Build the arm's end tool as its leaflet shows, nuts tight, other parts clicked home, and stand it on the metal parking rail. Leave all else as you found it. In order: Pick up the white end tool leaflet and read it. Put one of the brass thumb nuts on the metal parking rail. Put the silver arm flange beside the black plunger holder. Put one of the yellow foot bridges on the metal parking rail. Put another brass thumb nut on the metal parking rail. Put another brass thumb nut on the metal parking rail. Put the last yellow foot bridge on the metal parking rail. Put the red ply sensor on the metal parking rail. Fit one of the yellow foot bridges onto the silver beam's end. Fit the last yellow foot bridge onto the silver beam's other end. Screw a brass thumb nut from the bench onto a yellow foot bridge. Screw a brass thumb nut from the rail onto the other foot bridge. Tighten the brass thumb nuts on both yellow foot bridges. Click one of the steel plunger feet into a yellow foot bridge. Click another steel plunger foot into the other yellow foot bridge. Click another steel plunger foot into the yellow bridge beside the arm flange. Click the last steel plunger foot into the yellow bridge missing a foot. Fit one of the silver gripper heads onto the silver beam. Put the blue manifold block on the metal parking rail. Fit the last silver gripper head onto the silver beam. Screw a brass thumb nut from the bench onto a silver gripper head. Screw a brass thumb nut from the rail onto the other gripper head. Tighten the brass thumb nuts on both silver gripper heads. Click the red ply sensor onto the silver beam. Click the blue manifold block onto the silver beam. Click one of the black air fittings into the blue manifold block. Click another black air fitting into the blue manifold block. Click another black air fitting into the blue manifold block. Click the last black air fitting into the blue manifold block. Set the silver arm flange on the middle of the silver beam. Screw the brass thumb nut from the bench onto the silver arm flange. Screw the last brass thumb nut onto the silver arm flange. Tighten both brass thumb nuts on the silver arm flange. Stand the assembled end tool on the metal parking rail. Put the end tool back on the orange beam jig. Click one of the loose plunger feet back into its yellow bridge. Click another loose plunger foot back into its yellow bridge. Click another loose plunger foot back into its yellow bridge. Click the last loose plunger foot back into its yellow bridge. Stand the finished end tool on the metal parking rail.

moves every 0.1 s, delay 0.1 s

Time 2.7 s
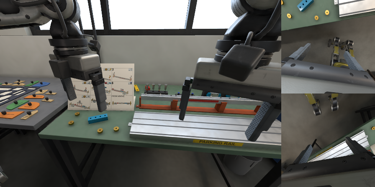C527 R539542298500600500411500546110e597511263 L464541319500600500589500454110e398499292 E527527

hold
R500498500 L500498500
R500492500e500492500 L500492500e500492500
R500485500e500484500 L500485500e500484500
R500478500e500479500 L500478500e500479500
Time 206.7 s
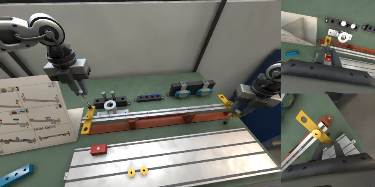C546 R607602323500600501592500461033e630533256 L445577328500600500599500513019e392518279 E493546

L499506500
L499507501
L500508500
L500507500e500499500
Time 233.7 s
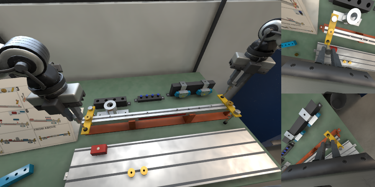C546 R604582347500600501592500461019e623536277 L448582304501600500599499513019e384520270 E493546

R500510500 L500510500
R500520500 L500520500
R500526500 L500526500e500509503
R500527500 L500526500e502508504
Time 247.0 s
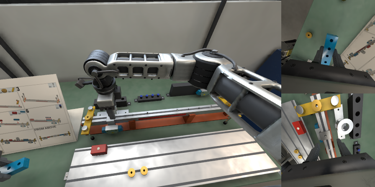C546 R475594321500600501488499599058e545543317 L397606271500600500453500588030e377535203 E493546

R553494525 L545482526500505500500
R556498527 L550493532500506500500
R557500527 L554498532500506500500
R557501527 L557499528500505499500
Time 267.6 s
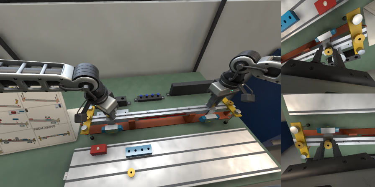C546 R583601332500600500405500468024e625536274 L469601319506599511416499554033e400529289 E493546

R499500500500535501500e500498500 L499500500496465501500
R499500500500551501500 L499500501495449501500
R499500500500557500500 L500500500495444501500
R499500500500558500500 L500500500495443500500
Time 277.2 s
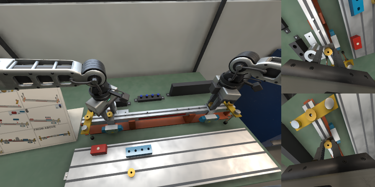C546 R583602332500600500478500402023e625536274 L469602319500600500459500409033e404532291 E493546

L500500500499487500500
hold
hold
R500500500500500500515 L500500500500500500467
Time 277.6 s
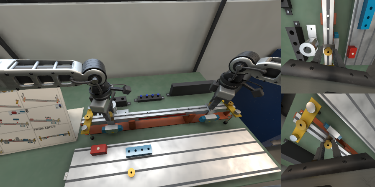C546 R583602332500600500450500413023e625537274 L469602319500600500489500401033e404533292 E493546

R500500500500500500510
hold
hold
R500500500500496500500 L500500500500504500500e500496501
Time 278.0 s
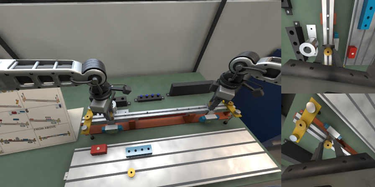C546 R583602332500600500450500413033e625537274 L469602319500600500489500401025e404533292 E493546

R500500500500477500500 L500500500500524500500e501496501
R500501500500456500500 L500500500500545500500
R500500500500445500500 L500500500500555500500
R500500500500443500500 L500500500501557500500
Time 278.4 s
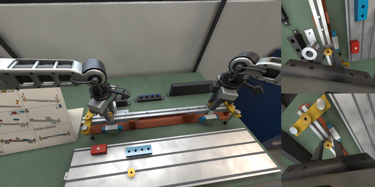C546 R583602332500600500481500402033e625537274 L469602319500600499457500410025e404532292 E493546

R500500500500443500500 L500500500500557500500e501496500
R500500500500443500500 L500500500500557500500
R500500500500443500500 L500500500500557500500
R500500500500443500500 L501500500500557500500
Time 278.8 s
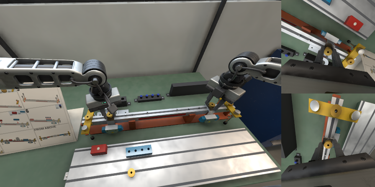C546 R583602332500600500561500420033e625537274 L469602318500600500404500472025e404532292 E493546

R500500500500442500500 L501500501500557499500
R500500500500442500500e500498501 L501500501500558499500
R501500500500443500500 L501500500500558500500e502496501
R500500501500443500500 L501500500500557500500
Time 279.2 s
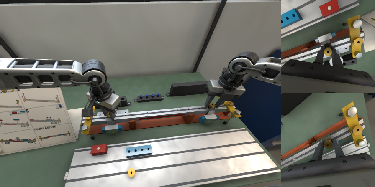C546 R583602332500600500600500493033e625537275 L469602319500600500415500553025e404532292 E493546

R500501500500443500500 L501501500500557499500
R500500500500443500500 L502501500500557499500
R501500500500443500500 L502501500500557500500
R501500500500443500500 L502501500500558500500e502496501
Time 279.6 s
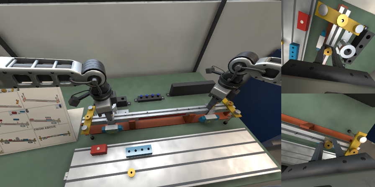C546 R583602332500600500572500570033e625537275 L469602319500600500483500599025e404531292 E493546

R500500500500443500500e501496500 L502501500499558500500
R500500500500443500500 L502501499499557500500
R500500501500443500500 L502501499500557499500
R500501500500443500500 L502501499499558499500
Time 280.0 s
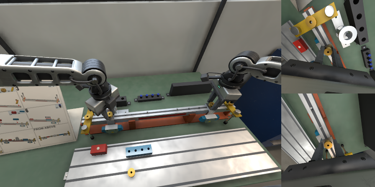C546 R583601332501600500506500600033e625535275 L469602319499600500554500584025e404529292 E493546

R500500500500443501500 L501501499499558500500
R500500500500443500500 L501501499500557500500
R500500500500443500500 L501501499500557500500
R500500500500443500500 L501501499499557500500e502497501
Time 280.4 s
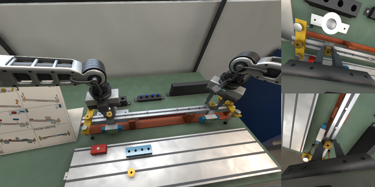C546 R583602332500600501422499563033e625536274 L469602319500600500600500505025e404530292 E493546

R500500500500443500500e500497501 L501501499499557500500
R500500500500447500500 L501501499500554500500
R500500500500466500500 L500501499500534500500
L500501499500513500500
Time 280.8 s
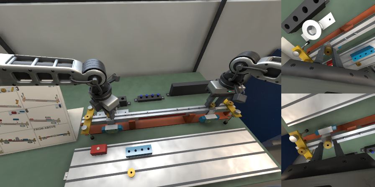C546 R583602332499600500401499486033e625535274 L469602319500600500571500430025e405528292 E493546

hold
hold
R500500500500500500467 L500501499500500500515
L500501499500500500508
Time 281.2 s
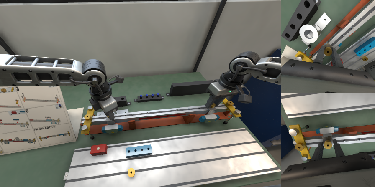C546 R583602332499600500403499475033e625535274 L469602319500600500563500422025e404529292 E493546

hold
hold
R500500500500504500500 L500499500500496500500
R500500500500523500500 L500499500500476500500
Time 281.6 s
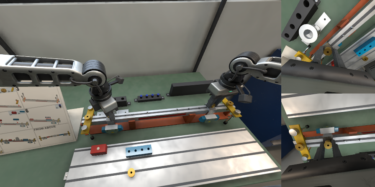C546 R583602332499600500403499475023e625535274 L469602318500600500563500422033e404529292 E493546

R500500500500544500500 L500500500500455500500
R500500500500555500500 L500501500500445500500
R500500500500557500500 L500500501500443500500
R500500500500557500500 L500500501500443500500
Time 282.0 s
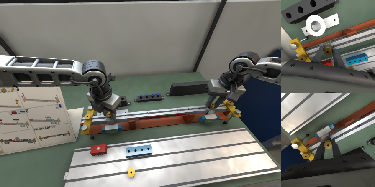C546 R583602332500600500404500529023e625536274 L469602318500600500594500466033e404529292 E493546

R500500500500557500500 L500500500500443500500e500499500
R500500500500557500500 L500500500500443500500
R500500500500557500500 L500499500500443500500
R500500500500557500500e500497501 L500500500500443500500
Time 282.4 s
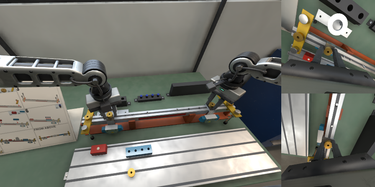C546 R583602332500600500448500586023e625536274 L469602319500600500592500538033e404530292 E493546

R500500500500557500500 L500500500500443500500
R500500500500558500500 L500500500501443500500
R500500500500558500500 L500500500501443500500e498499499
R500500500500557500500 L500500500500443500500
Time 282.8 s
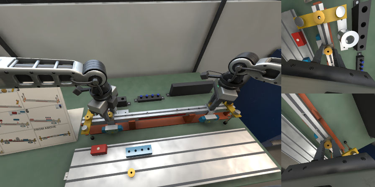C546 R583602332500600500540500592023e625536274 L469602319500600500523500597033e404531292 E493546

R500500500500557500500 L500500500500443500500
R500500500500557500500 L500501500500443500500
R500500500500557500500 L500500500500442500500e500500500
R500500500500557500500 L500500500500442500500
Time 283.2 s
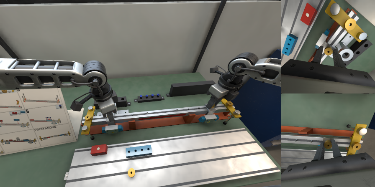C546 R583603332500600500595500532023e624537274 L469603319500600500443500582033e404532292 E493546

R500500500500557500500 L500500500500443500500
R500500500500557500500 L500500500500443500500
R500500500500557500500 L500500500500443500500e499500500
R500500500500557500500 L500500500500443500500
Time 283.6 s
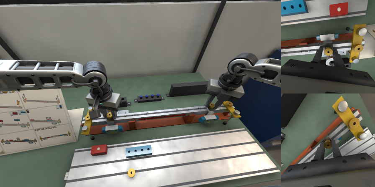C546 R583603332500600500592500460023e624538274 L469603319500600500402500522033e404533292 E493546

R500500500500558500500 L500500500500443500500
R500500500500558500500e501497500 L500500500500443500500
R500500500500557500500 L500500500500443500500e499500500
R500500500500557500500 L500500500500443500500
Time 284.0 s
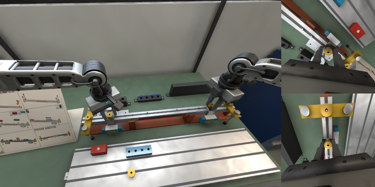C546 R583603332500600500520500402023e625537274 L469602319500600500426500433033e404533292 E493546

R500500500500553500500 L500500500500447500500
R500500500500534500500 L500500500500466500500
L500500500
R500500500500502500500
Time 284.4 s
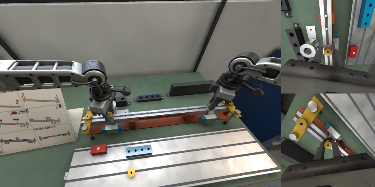C546 R583602332500600500452500412023e625537274 L469602319500600500487500401033e403533291 E493546

hold
R500500500500500500515 L500500500500500500467
R500500500500500500510
hold
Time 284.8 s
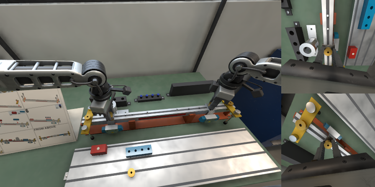C546 R583602332500600500450500413023e625537274 L469602319500600500488500401025e403533291 E493546

hold
hold
hold
R500500500500496500500 L500500500500504500500
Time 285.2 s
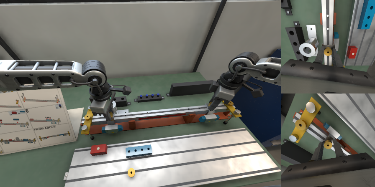C546 R583602332500600500450500413033e625537274 L469602319500600500488500401025e403533291 E493546

R500500500500476500500 L500500500500523500500
R500500500500455500500 L500500500500544500500e501496501
R500500500500445500500 L500500500500555500500
R500500500500444500500 L500500500500557500500
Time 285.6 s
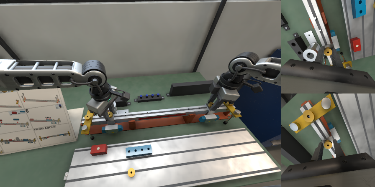C546 R583602332500600500492500400033e625537274 L469602319500600500448500415025e404533292 E493546

R500500500500443500500 L500500500500557500500
R500500500500443500500 L500500501500557500500
R500500500500443500500 L500500501500557500500e503496501
R500500500500443500500 L501500501500557500500
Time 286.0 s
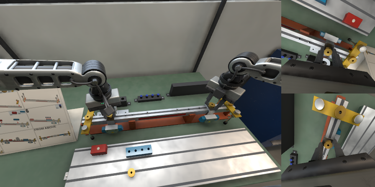C546 R583602332500600499569500427033e625537274 L469602319500600500402500482025e404532292 E493546

R500500500500443500500 L501500501500558500500
R500501500500443500500e501496500 L501500501500558500500
R500501501500443500500 L501500501500557500500
R501500501500443500500 L501500500501557500500
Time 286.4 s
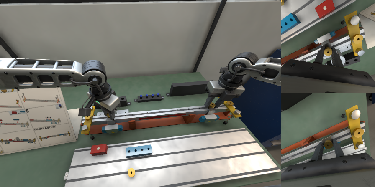C546 R583602332500600499600499493033e625537275 L469602319500600500416500554025e404531292 E493546

R501500500500443500500 L502500500500557500500e501498501
R500500500500443501500 L502500500500557500500
R500500500500443501500 L502500500500558499500
R500501500500443500500 L502500500500558499500
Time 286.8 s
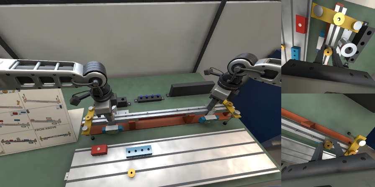C546 R583603332500600500564500577033e625536275 L469603319499600500494500600025e404532292 E493546

R500500500500443500500 L502500500500557499500e501497500
R500500500500443500500e501501499 L502500499500557499500
R501499500500443500500 L501500499500557500500
R500499500500443500500 L501500499500557500500
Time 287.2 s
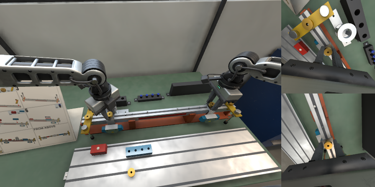C546 R583602332500600500485500599033e625536274 L469602319500600500571500571025e404530292 E493546

R500501500500443500500 L501500499500557500500
R500500500500443500500 L501500499500558500500
R500500500500443500500 L501500500500558500500
R500500500500443500500 L500500500499557500500
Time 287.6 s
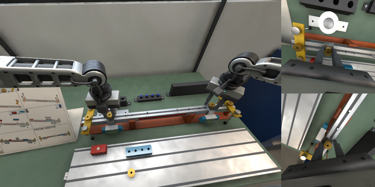C546 R583602332500600500416500555033e625536274 L469602319500600500600500494025e404530292 E493546

R500500500500443500500 L500500500500557500500e500497500
R500500500500446500500 L500500500500553500500
R500500500500466500500 L500500500500534500500
R500500500500488500500
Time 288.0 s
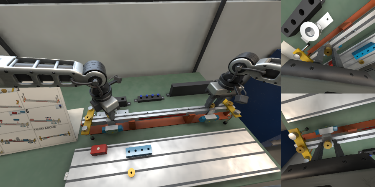C546 R583603332500600500402500479033e625537274 L469603319500600500567500426025e404530292 E493546

L500500500500502500500
R500500500500500500500
hold
R500500500500500500467 L499500500500500500514
L499500500500500500508
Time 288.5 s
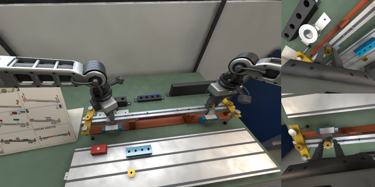C546 R583603332500600500403500475032e625537274 L469603319500600500563500422026e404530292 E493546

L500500500
hold
R500500500500504500500 L500500500500496500500
R500500500500523500500 L500500500500476500500
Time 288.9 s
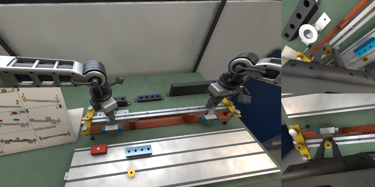C546 R583603332500600500403500476023e625537274 L469603319500600500564500423033e404530292 E493546

R500500500500545500500 L500500500500455500500
R500500500500555500500e500497501 L500500500500445500500e501499500
R499500500500557500500 L500500500500444500500
R499500500500557500500 L500500500500443500500
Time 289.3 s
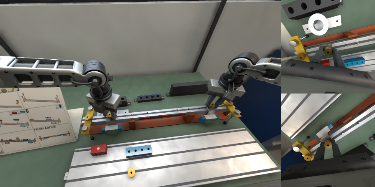C546 R583602332500600500408500539023e625536274 L469603319500600500597500477033e404530292 E493546

R499500500500557500500 L500500500500443500500
R500500500500557500500 L500500500500443500500
R500500500500557500500 L500500500500443500500e500499500
R499500500500557500500 L500500500500443500500
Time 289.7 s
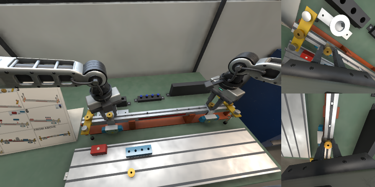C546 R583602332500600500467500595023e625536274 L469602318500600500582500557033e404530292 E493546

R499500500500557500500 L500500500500443500500
R499500500500557500500 L500500500500443500500
R499500500500557500500e500498501 L499500500501443500500
R500500500500557500500 L499500500501443500500
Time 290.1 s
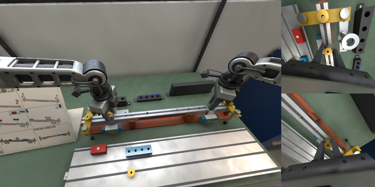C546 R583602332500600500549500587023e624537274 L469602319500600500512500599033e404531292 E493546

R500500500500557500500 L500501500500443500500e500499500
R500500500500557500500 L500501500500443500500
R500500500500558500500 L500500500500443500500
R500500500500558500500e500496501 L500500500500443500500
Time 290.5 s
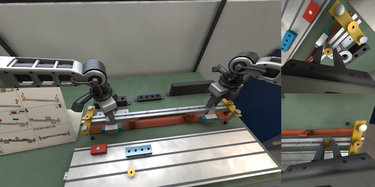C546 R583602332500600500598500522023e624536274 L469602319500600500434500575033e404530292 E493546

R500500500500557500500 L500500500500443500500
R500500500500557500500 L500500500500443500500
R500501500500557500500 L500500500500443500500
R500501500500557500500 L500500500500443500500e501498500
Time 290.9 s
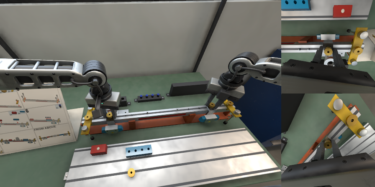C546 R583602332500600500581500441023e624536275 L469602319500600500400500501033e404532292 E493546

R500501500500557500500 L500500500500443500500
R500501500500557500500 L500500500500443500500
R500501500500557500500 L500500500500442500500
R500501500500557500500 L500500500500443500500
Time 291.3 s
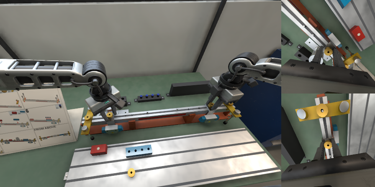C546 R583603332500600500510500401023e625537274 L469603319500600500433500426033e404532292 E493546

R500501500500554500500 L500500500500447500500
R500501500500534500500 L500500500500466500500
hold
R500501500500502500500 L500500500500498500500
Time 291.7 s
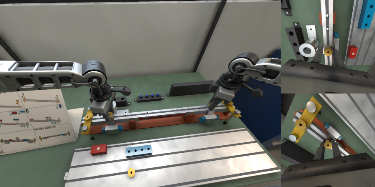C546 R583603332500600500451500413023e625537274 L469603319500600500488500401033e403534291 E493546

hold
hold
R500501500500500500514 L500500500500501500467
R500501500500500500510
